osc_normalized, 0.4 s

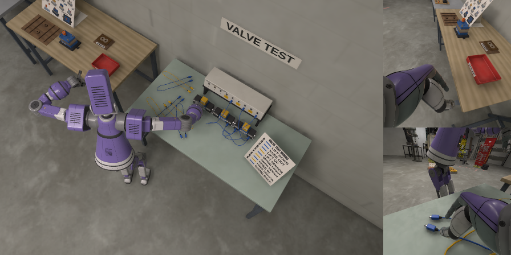R 212 -483 61, -43 -9 -90, -20 98 0, 13, tips 15 27 125, 15 67 126, 6 43 74, -10 40 66. L 420 300 243, 30 -54 -79, -38 -82 42, 13, tips 15 -27 124, 15 -67 125, 7 -43 74, -10 -40 66. Base. Camera -732 -589 2198, 41 2 -91, 11 -99 2

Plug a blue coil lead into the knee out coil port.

[-0.176, -0.041, -0.145, -0.002, 0.001, 0.049, 0.80, 0.003, 0.006, 0.000, 0.001, -0.008, -0.003, 0.000, 0.000, 0.000, 0.000, 0.000, 0.000, 0.000, 0.000, 0.000, 0.000, 0.000, 0.000, 0.72, 0.000, 0.000, 0.000, 0.000, 0.000, 0.000, 0.000, 0.000, 0.000, 0.000, 0.000, 0.000, 0.000, 0.000, 0.000]
